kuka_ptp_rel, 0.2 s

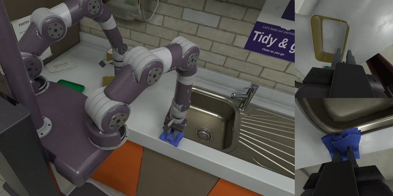R joints 20 48 30 93 1 9 -25, 398 -310 23, 0 0 -100, 7 -100 0, 21. L joints -15 46 13 93 -3 27 -32, 479 84 117, 2 2 -100, -76 -65 -3, 20. Torso joints 880. Base. Camera -259 -466 833, 67 33 -67, 52 -85 11

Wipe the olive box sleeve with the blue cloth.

R: PTP_REL {A1 -0.01, A2 -0.28, A3 0.02, A4 0.23, A5 0.02, A6 -0.02, A7 0.00}
R: GRIP(10.8)
